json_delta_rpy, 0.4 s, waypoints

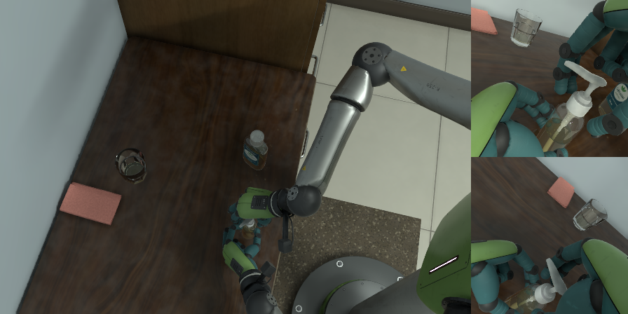R 488 66 115, 0 0 -100, 97 26 0, 37, tips 15 20 124, 23 72 125, 6 72 126, -10 40 64, -21 39 56. L 488 69 50, 7 -88 -47, -100 -8 0, 28, tips 17 -24 124, 24 -67 126, 7 -68 125, -10 -43 56, -22 -42 51. Camera 373 413 1338, 17 -36 -92, -88 -47 2

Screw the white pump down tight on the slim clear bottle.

{"right": {"position": {"x": -1.6, "y": 0.0, "z": 0.3}, "rotation": {"roll": 0.3, "pitch": 0.4, "yaw": 42.9}, "thumb": {"thumb_x": -0.1, "thumb_y": 1.3, "thumb_z": 0.0}, "index": {"index_x": 0.0, "index_y": -0.5, "index_z": 0.0}, "middle": {"middle_x": 0.1, "middle_y": 0.1, "middle_z": 0.0}, "ring": {"ring_x": 0.0, "ring_y": 0.0, "ring_z": 2.0}, "little": {"little_x": -0.2, "little_y": 0.1, "little_z": 2.8}}, "left": {"position": {"x": -0.3, "y": -0.4, "z": -1.6}, "rotation": {"roll": -0.1, "pitch": 0.2, "yaw": 0.0}, "grip": 0.14, "thumb": {"thumb_x": 1.8, "thumb_y": -35.9, "thumb_z": -14.0}, "index": {"index_x": -3.1, "index_y": 17.9, "index_z": -6.4}, "middle": {"middle_x": -1.5, "middle_y": 17.7, "middle_z": -6.4}, "ring": {"ring_x": -0.1, "ring_y": -0.1, "ring_z": -0.2}, "little": {"little_x": 0.3, "little_y": 0.0, "little_z": 0.0}}}
